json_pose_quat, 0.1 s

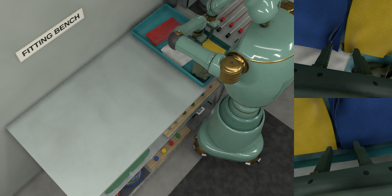R 471 -151 808, -7 18 -98, 100 -3 -8, 48. L 457 -27 809, -8 -3 -100, -100 4 8, 48. Base. Camera -146 1097 2330, 33 -37 -87, -74 -68 1
{"right": {"position": [0.471, -0.151, 0.808], "rotation": [0.089, -0.715, -0.692, -0.036], "gripper": 0.048}, "left": {"position": [0.457, -0.027, 0.809], "rotation": [0.042, 0.694, -0.719, -0.016], "gripper": 0.048}, "base": [0.000, 0.000, 0.000]}

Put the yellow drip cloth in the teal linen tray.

{"right": {"position": [0.470, -0.150, 0.824], "rotation": [0.071, -0.715, -0.694, -0.049], "gripper": 0.049}, "left": {"position": [0.459, -0.027, 0.824], "rotation": [0.032, 0.697, -0.717, 0.004], "gripper": 0.049}}
